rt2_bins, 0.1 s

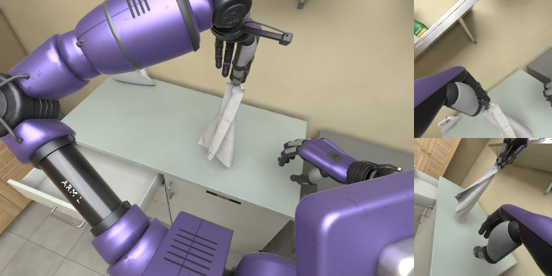R 584 119 1055, 20 28 -94, 56 75 35, 45, tips 27 46 218, 37 118 219, 7 118 219, -22 119 213, -48 122 191. L 641 400 1371, 8 0 -100, -100 3 -8, 0, tips 25 -72 218, 38 -90 220, 7 -88 219, -22 -88 213, -48 -92 191. Camera 6 308 1807, 62 18 -77, 34 -94 6

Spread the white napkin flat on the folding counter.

0 127 128 129 129 128 124 186 128 128 128 128 128 128 128 128 128 128 128 128 128 128 128 127 126 133 128 128 130 255 128 128 128 128 128 128 128 128 128 128 128 128 128 128 128
